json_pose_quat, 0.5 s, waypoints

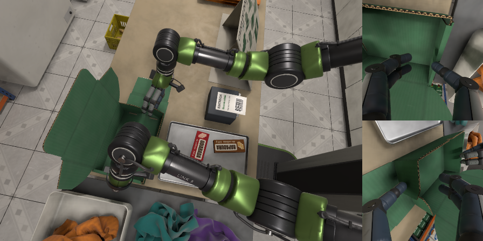R 727 -52 80, 16 75 -64, 13 63 77, 59, tips 0 -39 145, 12 37 146, -12 37 146. L 753 178 100, 26 -12 -96, -1 99 -12, 36, tips 0 25 143, 12 -28 146, -12 -28 146. Base. Camera 591 201 727, 3 -34 -94, -97 -24 5
{"right": {"position": [0.727, -0.052, 0.080], "rotation": [0.045, 0.094, 0.901, 0.420], "gripper": 0.059, "thumb": [0.000, -0.039, 0.145], "index": [0.012, 0.037, 0.146], "middle": [-0.012, 0.037, 0.146]}, "left": {"position": [0.753, 0.178, 0.100], "rotation": [0.131, -0.012, 0.989, -0.060], "gripper": 0.036, "thumb": [0.000, 0.025, 0.143], "index": [0.012, -0.028, 0.146], "middle": [-0.012, -0.028, 0.146]}, "base": [0.000, 0.000, 0.000]}

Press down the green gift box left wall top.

{"right": {"position": [0.728, -0.052, 0.079], "rotation": [0.044, 0.095, 0.902, 0.420]}, "left": {"position": [0.752, 0.176, 0.075], "rotation": [0.123, -0.012, 0.990, -0.068], "gripper": 0.044, "thumb": [0.000, 0.034, 0.147]}}
